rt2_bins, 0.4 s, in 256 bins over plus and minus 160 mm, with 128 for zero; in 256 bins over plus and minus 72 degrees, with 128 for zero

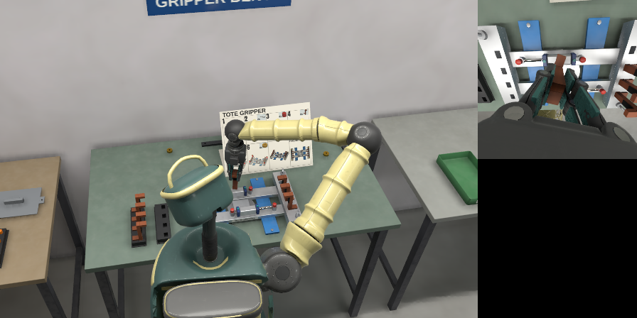R 594 -126 173, 0 0 -100, -23 -97 0, 19. Base. Camera -804 13 1568, 73 -8 -68, -9 -100 2

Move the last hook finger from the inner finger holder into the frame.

0 149 42 130 128 127 57 231 128 128 128
